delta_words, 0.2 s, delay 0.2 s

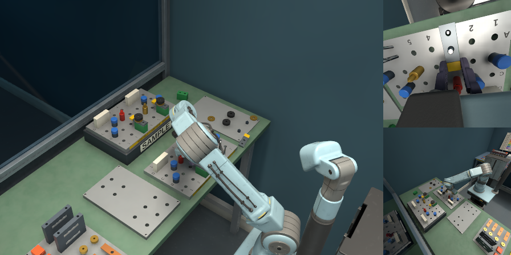R 57 1142 1137, 28 94 -21, -58 -2 -82, 23. Base. Camera 2070, 2 66 75, 100 -4 0

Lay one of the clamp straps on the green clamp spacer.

R down 1 tipaway 0 open 15
